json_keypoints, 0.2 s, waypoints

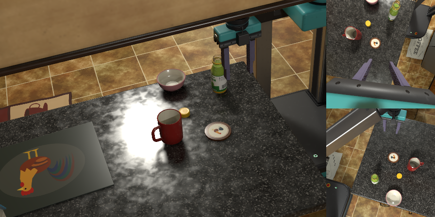R 582 -566 282, 0 0 -100, -6 100 0, 64. Camera 1823 -1026 1283, -75 13 -65, 26 96 -11
{"arm": {"points": [581.5, -565.7, 402.4, 584.2, -607.3, 282.3, 579.0, -523.7, 282.5]}}

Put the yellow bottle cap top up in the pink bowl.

{"arm": {"points": [547.6, -589.2, 383.3, 552.9, -630.5, 263.2, 542.6, -547.4, 263.4]}}
